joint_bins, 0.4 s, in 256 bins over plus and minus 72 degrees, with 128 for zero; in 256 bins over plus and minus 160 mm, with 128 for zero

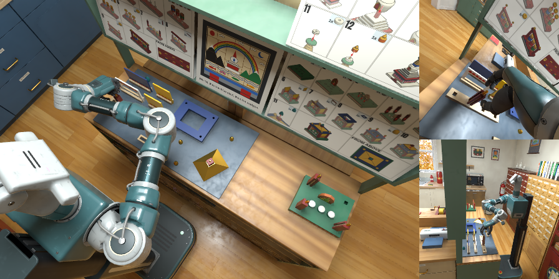R joints 84 -23 -86 88 38 -106 98, 411 314 155, 17 1 -99, 99 4 17, 36, tips 15 21 124, 23 72 125, 6 72 126, -10 40 66, -22 39 59. Torso joints 691. Base. Camera 183 -367 1027, 30 26 -92, 57 -82 -5

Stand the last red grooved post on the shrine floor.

128 129 127 128 128 129 129 95 128 128 128 128 128 128 128 128 128 128 128 128 128 128 128 128 128 128 128
